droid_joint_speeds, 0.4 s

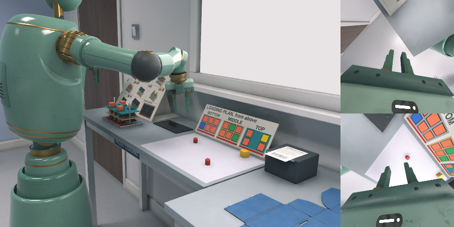R joints 74 73 -66 117 109 -104 18, 459 -365 135, 13 -1 -99, 82 -56 11, 37. L joints 96 84 -88 121 121 -105 20, 402 401 156, 1 0 -100, -77 -64 -1, 20. Torso joints 255. Base. Camera -283 -1366 441, 55 80 -25, 83 -56 0

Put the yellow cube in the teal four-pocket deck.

[-0.07, 0.20, 0.05, -0.24, -0.04, 0.24, 0.20, 0.66, 0.00, 0.00, 0.00, 0.00, 0.00, 0.00, 0.00, 0.82, 0.000, 0.000, 0.000, 0.000]
